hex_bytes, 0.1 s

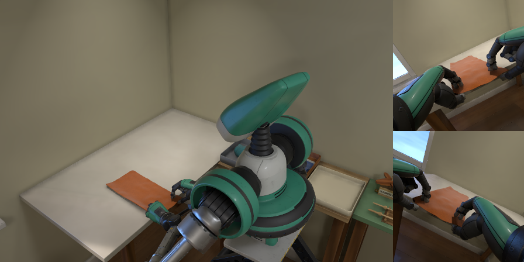R -92 1064 1182, -55 83 1, -72 -49 49, 20, tips 15 30 124, 24 65 125, 6 65 125, -10 41 66, -21 39 60. L -167 1065 1088, -16 83 53, 67 49 -57, 18, tips 15 -30 124, 24 -63 125, 7 -65 125, -10 -40 66, -21 -39 60. Base. Camera 1072, 0 51 86, 100 0 0

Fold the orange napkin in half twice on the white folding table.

8008008007F58087FAF7B8068467E67FA7DB7F38007DA7F18008007EE8068007F3800800800800800800F3880D7B17EB7F98267F37F98297F98007FB7E48048037E2800800800
